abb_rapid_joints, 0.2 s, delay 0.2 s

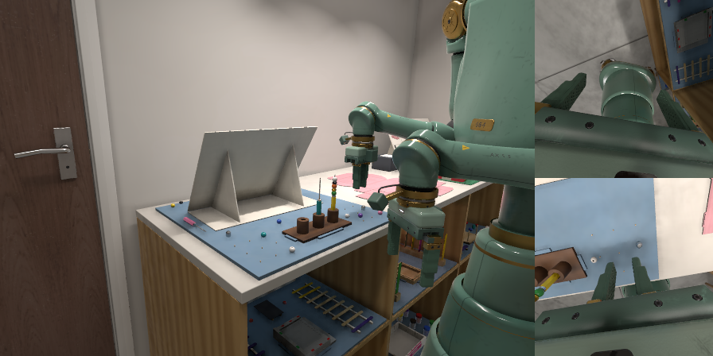R joints -10 2 10 116 136 133 -2, 276 -302 902, 0 0 -100, -82 -57 0, 26. L joints 5 0 -27 91 40 -115 65, 334 99 848, 0 0 -100, 0 -100 0, 110. Torso joints 494. Base. Camera 657 617 1142, -9 -97 -23, -100 10 0
T_ROB_R: MoveAbsJ [-10.4,1.8,10.4,116.5,135.5,132.5,-2.4], vmax, fine, tool0;
T_ROB_R: g_MoveTo 26.1;
T_ROB_L: MoveAbsJ [5.3,0.3,-26.9,91.0,40.1,-115.2,65.2], vmax, fine, tool0;
T_ROB_L: g_MoveTo 110.0;
Set_torso [494.1];
Set_base [0.0,0.0,0.0];

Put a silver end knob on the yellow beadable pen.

T_ROB_R: MoveAbsJ [-13.6,-4.0,17.9,109.8,142.5,115.1,-1.1], vmax, fine, tool0;
Set_base [0.0,-0.1,0.0];
